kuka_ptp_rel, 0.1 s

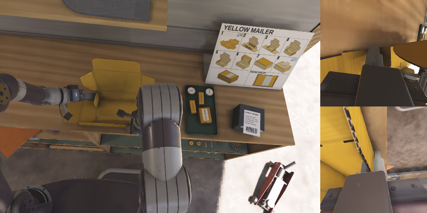R joints -8 33 29 111 89 23 9, 380 -54 22, 5 41 -91, -100 -1 -6, 7. L joints 13 38 42 82 89 46 -94, 509 130 37, 36 -66 -66, -14 -74 66, 0. Torso joints 741. Base. Camera 160 -134 844, 37 -6 -93, 5 -100 8

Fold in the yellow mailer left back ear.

R: PTP_REL {A1 -0.01, A2 0.06, A3 -0.03, A4 -0.03, A5 -0.03, A6 0.00, A7 0.04}
R: GRIP(6.2)
L: PTP_REL {A1 -2.94, A2 -1.65, A3 0.25, A4 1.17, A5 1.78, A6 -3.67, A7 0.76}
L: GRIP(0.5)
